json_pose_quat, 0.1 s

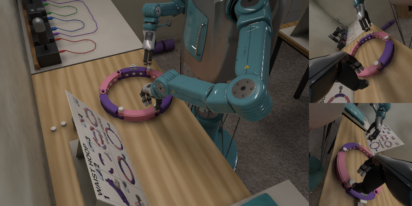R 276 -141 101, 2 -2 -100, 45 90 -1, 34, tips 15 22 124, 21 71 125, 4 71 125. L 350 174 118, 0 0 -100, -37 93 0, 32, tips 15 -23 124, 22 -70 126, 4 -71 126. Base. Camera 555 922 897, -20 -68 -70, -96 27 0
{"right": {"position": [0.276, -0.141, 0.101], "rotation": [0.012, 0.229, 0.973, -0.009], "gripper": 0.034, "thumb": [0.015, 0.022, 0.124], "index": [0.021, 0.071, 0.125], "middle": [0.004, 0.071, 0.125]}, "left": {"position": [0.350, 0.174, 0.118], "rotation": [0.000, -0.189, 0.982, 0.001], "gripper": 0.032, "thumb": [0.015, -0.023, 0.124], "index": [0.022, -0.070, 0.126], "middle": [0.004, -0.071, 0.126]}, "base": [0.000, 0.000, 0.000]}

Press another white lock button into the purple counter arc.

{"right": {"position": [0.276, -0.141, 0.110], "rotation": [0.011, 0.229, 0.973, -0.010]}, "left": {"middle": [0.004, -0.070, 0.126]}}
